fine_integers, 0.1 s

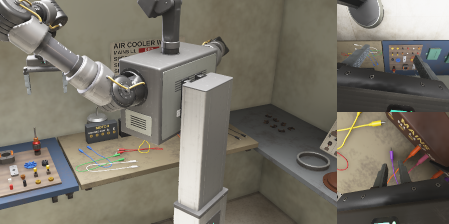R 417 -506 82, 16 9 -98, 47 -88 0, 26. L 358 302 506, 0 0 -100, 64 77 0, 110. Base. Camera -737 1063 969, 55 -74 -39, -80 -60 2
41738,-50625,8221,-29890,-7540,-2786,2561,35781,30175,50598,10737,29509,32,11000,0,0,0

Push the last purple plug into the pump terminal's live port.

42423,-50007,6022,-30621,-6316,-988,2561,35869,30188,50566,10740,29516,26,11000,2,0,2
